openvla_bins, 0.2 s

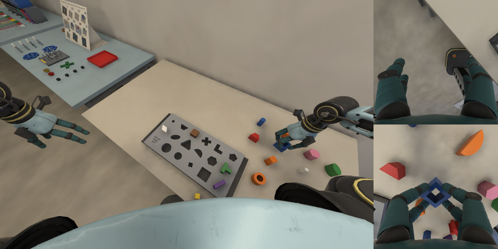R 424 80 539, 0 55 83, 99 10 -7, 23, tips 19 -19 131, 19 20 131, -19 21 131, -19 -21 130. L -436 50 443, 0 55 83, 99 -10 7, 112, tips 19 66 131, 19 -66 131, -19 -66 131, -19 66 131. Base. Camera 562, 0 -55 -83

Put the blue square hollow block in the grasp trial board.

84 118 129 129 116 110 18 128 128 128 128 128 128 128 128 128 128 128 128 128 128 128 128 128 128 255 128 128 128 128 128 128 128 128 128 128 128 128 128 128 128
